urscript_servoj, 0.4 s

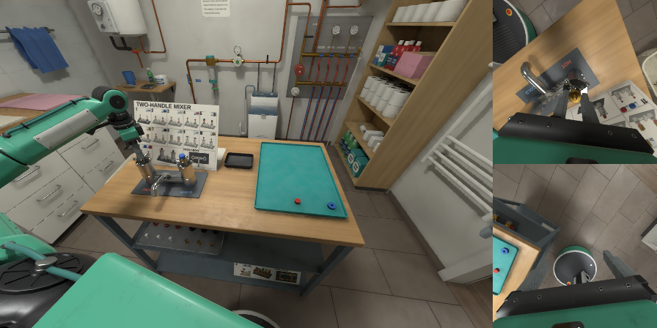R joints 103 82 -81 122 -77 107 -103, 420 -421 1042, 0 0 -100, -57 -82 0, 110. L joints 46 86 -34 99 90 -102 162, 468 595 977, 0 0 -100, 50 87 0, 25. Torso joints 561. Base. Camera 133 30 1361, 71 26 -65, 35 -94 0
servoj([1.7926, 1.4347, -1.4222, 2.1325, -1.3435, 1.8588, -1.8015]) # right
rq_move(0) # right
servoj([0.8050, 1.5096, -0.5954, 1.7332, 1.5664, -1.7842, 2.8242]) # left
rq_move(198) # left
set_torso([0.561])
set_base([0.000, 0.000, 0.0000])

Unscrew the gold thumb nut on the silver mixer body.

servoj([1.7928, 1.4362, -1.4221, 2.1343, -1.3434, 1.8585, -1.8012]) # right
servoj([0.8062, 1.5150, -0.5917, 1.7334, 1.5686, -1.7844, 2.8301]) # left
rq_move(165) # left
set_base([0.000, 0.000, 0.0002])
